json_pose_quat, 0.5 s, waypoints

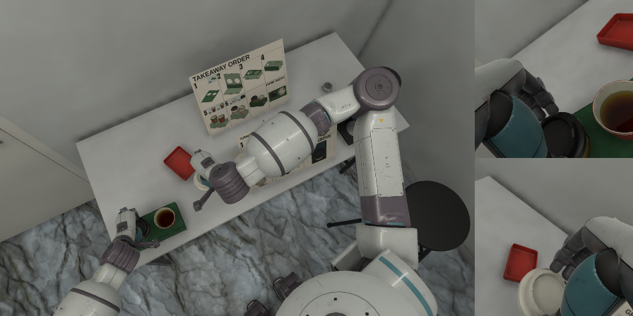R 611 -37 1072, -1 0 -100, 100 -9 -1, 63, tips 21 16 153, 29 100 154, 6 101 155. L 656 259 898, 0 0 -100, -98 22 0, 63, tips 21 -17 153, 30 -98 154, 6 -102 155. Base. Camera 326 70 2030, 27 -22 -94, -61 -79 1
{"right": {"position": [0.611, -0.037, 1.072], "rotation": [0.002, -0.737, -0.676, 0.002], "gripper": 0.063, "thumb": [0.021, 0.016, 0.153], "index": [0.029, 0.100, 0.154], "middle": [0.006, 0.101, 0.155]}, "left": {"position": [0.656, 0.259, 0.898], "rotation": [0.000, -0.625, 0.781, 0.003], "gripper": 0.063, "thumb": [0.021, -0.017, 0.153], "index": [0.030, -0.098, 0.154], "middle": [0.006, -0.102, 0.155]}, "base": [0.000, 0.000, 0.000]}

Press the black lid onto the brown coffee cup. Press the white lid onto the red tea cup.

{"right": {"rotation": [0.002, -0.737, -0.676, 0.007], "gripper": 0.048, "thumb": [0.022, 0.027, 0.152], "index": [0.030, 0.096, 0.155], "middle": [0.006, 0.094, 0.154]}, "left": {"position": [0.657, 0.259, 0.889], "rotation": [0.000, -0.621, 0.784, 0.003], "gripper": 0.048, "thumb": [0.021, -0.027, 0.152], "index": [0.030, -0.095, 0.154], "middle": [0.006, -0.097, 0.154]}, "base": [0.000, 0.000, 0.001]}
